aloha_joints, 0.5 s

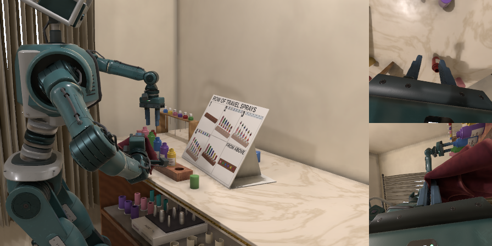R joints 33 64 -85 120 20 43 -70, 284 -61 171, 14 95 26, 5 26 -96, 5. L joints 110 80 -123 102 92 -75 68, 402 444 118, 1 -2 -100, -74 67 -2, 40. Torso joints 410. Base. Camera 142 -1433 497, 21 96 -20, 98 -21 0
[1.917, 1.395, -2.152, 1.772, 1.599, -1.307, 1.184, 0.36, 0.568, 1.112, -1.476, 2.097, 0.351, 0.747, -1.225, 0.04, 0.410, 0.000, 0.000, 0.000]

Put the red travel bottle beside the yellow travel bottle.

[1.859, 1.400, -2.140, 1.601, 1.621, -1.261, 1.038, 0.36, 0.568, 1.110, -1.476, 2.095, 0.351, 0.749, -1.225, 0.00, 0.410, 0.000, 0.000, 0.000]
